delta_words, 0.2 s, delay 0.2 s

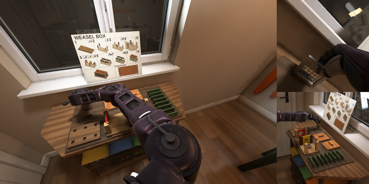R -400 491 519, -13 91 39, -28 -41 87, 6, tips 13 30 105, 20 49 105, 6 48 105, -8 33 55, -18 33 50. Base. Head -59 41. Camera 586, 0 65 76, 100 0 0

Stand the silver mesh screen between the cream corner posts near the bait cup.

R up 1 tipnear 1 close 6t500507498i500496500m499496499r500500500l500500499 B500500500
